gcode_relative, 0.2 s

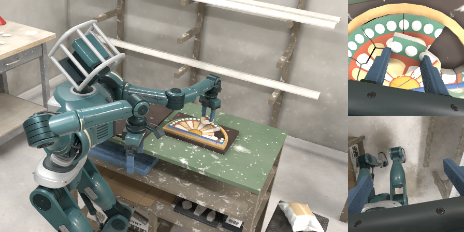R 321 -264 1137, 0 0 -100, 0 -100 0, 110. L 500 500 914, 0 0 -100, 80 -60 0, 46. Base. Camera 606 -1356 1965, -13 86 -50, 98 20 8

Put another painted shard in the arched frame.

T2 G91 G1 X38.7 Y-34.7 Z-1.0 A-0.2 B0.0 C-18.3 S35.8
